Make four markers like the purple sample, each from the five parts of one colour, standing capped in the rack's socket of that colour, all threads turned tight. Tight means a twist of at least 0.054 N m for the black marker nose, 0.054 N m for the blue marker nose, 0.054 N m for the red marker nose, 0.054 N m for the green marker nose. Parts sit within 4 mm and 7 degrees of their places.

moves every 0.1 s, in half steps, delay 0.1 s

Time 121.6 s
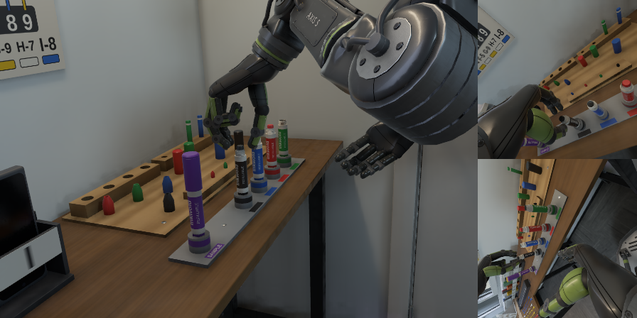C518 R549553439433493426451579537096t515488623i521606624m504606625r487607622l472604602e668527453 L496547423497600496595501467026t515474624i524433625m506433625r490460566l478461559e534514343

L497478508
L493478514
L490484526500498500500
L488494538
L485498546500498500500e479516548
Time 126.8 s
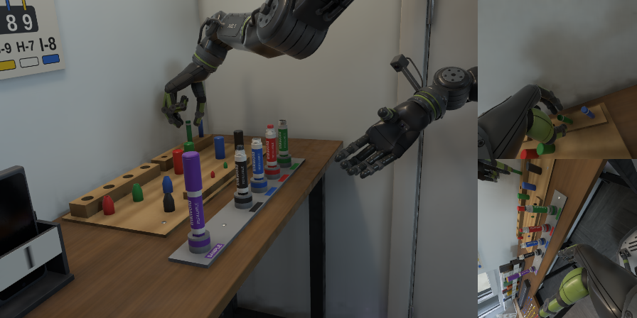C518 R548553439433492426451579537096t515488623i521606624m504606625r487607622l472604602e668527453 L465556505500600500598500483026t515474624i524433625m506433625r490460566l478461559e519503429

L502496499t500495500i500504500m500505500
hold
L504498498t500495500i500504500m500505500
Lt500496500i500504500m500505500
Lt500496500i500504500m500505500
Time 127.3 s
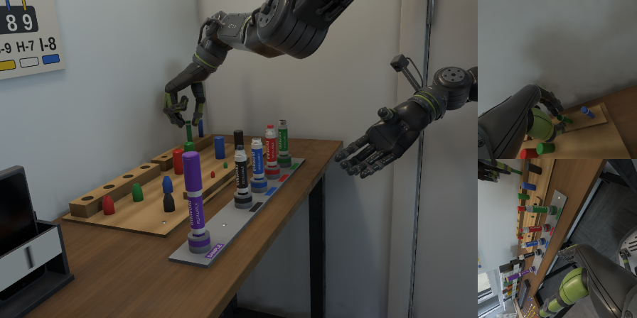C518 R548553439433492426451579537096t515488623i521606624m504606625r487607622l472604602e668527453 L466556505500600500599500483016t515469624i524437625m506438625r490460566l478461559e519503429

Lt500496500i500504500m500505500
Lt500496500i500504500m500505500
Lt500495500i500504500m500505500
Lt500495500i500505500m500505500
Lt500498499i500501500m500501499
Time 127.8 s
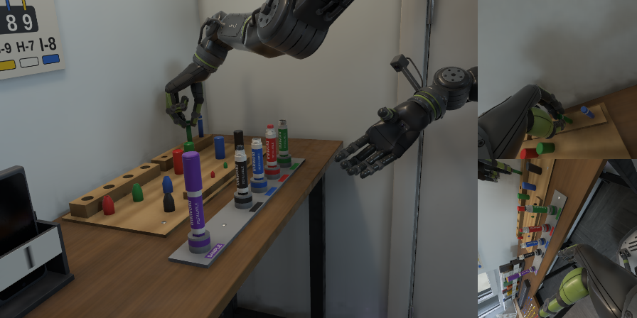C518 R548553439433492426451579537096t515488623i521606624m504606625r487607622l472604602e668527453 L466556505500600500599500483005t515464625i524443626m506445626r490460566l478461559e519503429

Lt501493498i499502499m500503498r500500499l501500499
Lt501488496i499504498m500504497r500500497l501500497
Lt501486495i499506498m500506497
Lt501488495r500500497
Lt501488496i498507498m500507497r500500497l501500498
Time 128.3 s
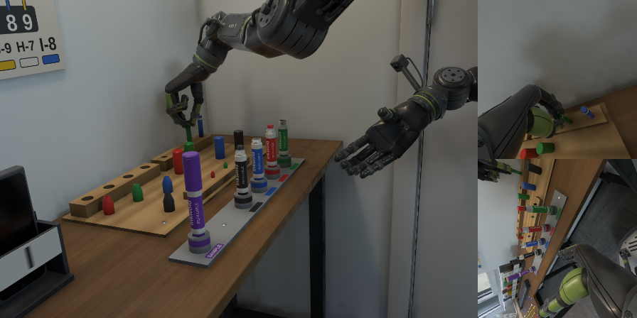C518 R548553439433492426451579537096t515488623i521606624m504606625r487607622l472604602e668527453 L466556505500600500599500483003t515462624i524443626m506446625r490460563l479461557e519503429

Li498508497l501499498
Lr500500497l500500498
Lr500499497l500500498
hold
Lt501487496i499506498r500499497l500499498
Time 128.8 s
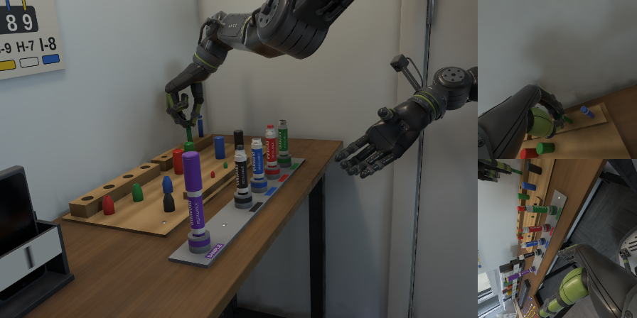C518 R548553439433492426451579537096t515488623i521606624m504606625r487607622l472604602e668527453 L466556505500600500599500483003t515463624i524444625m507447625r490459559l479460554e519503429

hold
hold
L502488499r500499499l500499499
L502480499
L500474500
L500472500r500499499
